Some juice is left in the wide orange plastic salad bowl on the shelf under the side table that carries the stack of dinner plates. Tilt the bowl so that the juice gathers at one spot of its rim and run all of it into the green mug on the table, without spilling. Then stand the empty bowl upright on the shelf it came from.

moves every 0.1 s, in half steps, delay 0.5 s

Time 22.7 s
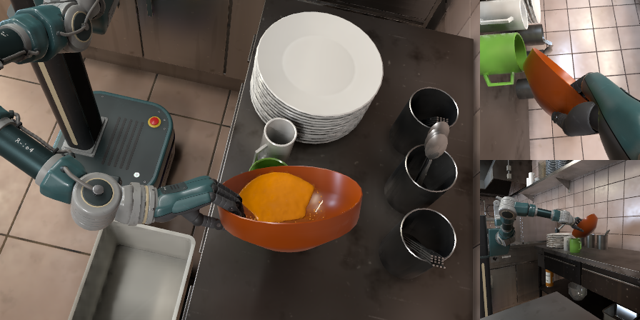C563 R514706322571558459567464565000t516545623i520557624m505558625r488557621l473563608e398671368

R496488507488500495500e491510498
R496488507488500495500e491512498
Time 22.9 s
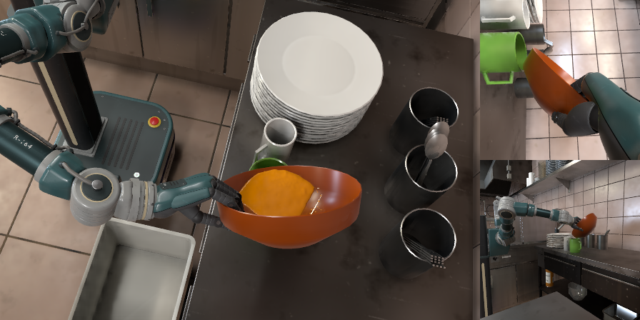C563 R514705322571555457566467567000t516545623i520557624m505558625r488557621l473563608e397671369

R496490507488500495500e490512496
R498488509488500495500e490512496
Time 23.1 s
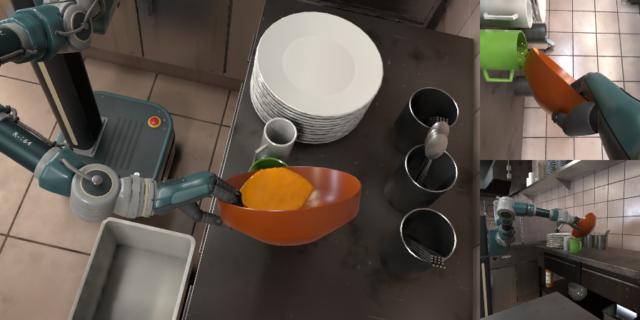C563 R514704323571553454566470569000t516545623i521557624m505558625r487558621l472564608e396671369

R498490509488500495500e490512496
R498488509488500495500e490512496
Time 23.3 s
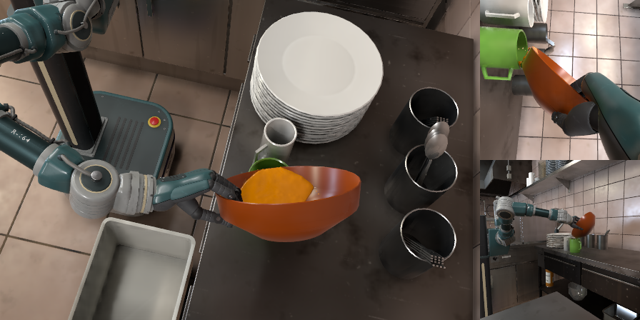C563 R514703323572550452566472570000t516545623i521557624m505558625r487558621l472564608e395671370

R496488510488500495500e490512496
R496490510488500495500t499535478m499492497e490512496
